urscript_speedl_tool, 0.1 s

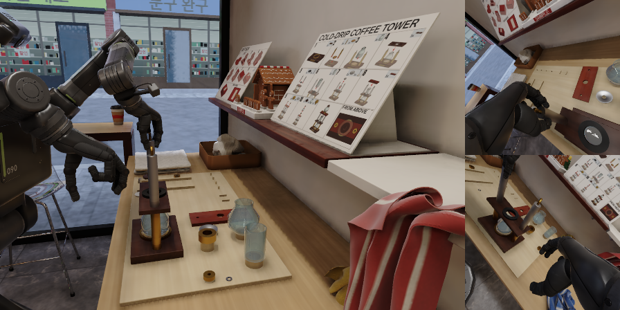R -274 248 592, 0 100 1, 83 0 57, 63, tips 15 8 125, 24 85 126, 6 86 126, -10 40 66, -22 39 59. L -242 227 914, 1 100 0, -39 1 -92, 20, tips 15 -26 125, 24 -60 126, 6 -62 126, -10 -40 66, -21 -39 59. Base. Camera 1281, 1 27 96, 100 -2 0

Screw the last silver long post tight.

speedl(in_tool([0.000, 0.000, 0.000, 0.00, 0.00, 0.00]), a=5) # right
rq_move(88) # right
set_thumb([0.000, 0.000, 0.000]) # right
set_index([0.000, 0.000, 0.000]) # right
set_middle([0.000, 0.000, 0.000]) # right
set_ring([0.000, 0.000, 0.000]) # right
set_little([0.000, 0.000, 0.000]) # right
speedl(in_tool([0.004, -0.004, 0.002, 0.03, 0.02, 1.70]), a=5) # left
rq_move(247) # left
set_thumb([0.001, -0.009, -0.003]) # left
set_index([0.000, 0.009, -0.005]) # left
set_middle([0.000, 0.000, 0.000]) # left
set_ring([0.000, 0.000, -0.010]) # left
set_little([0.000, 0.000, -0.010]) # left
set_base([0.000, 0.000, 0.00])
